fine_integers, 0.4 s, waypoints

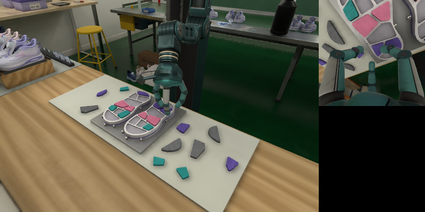R 396 -214 895, 7 3 -100, -93 37 -6, 47, tips 0 -32 153, 28 16 153, -27 16 152. Base. Camera 934 -347 1300, -79 15 -59, 19 98 -1
39589,-21383,89516,-17268,25379,-282,4741,0,-3201,15262,2821,1629,15328,-2722,1571,15232,0,0,0

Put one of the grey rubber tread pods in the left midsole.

48798,-17471,89389,-22893,21471,1,4749,0,-3216,15261,2827,1574,15312,-2720,1612,15227,-2,1,3
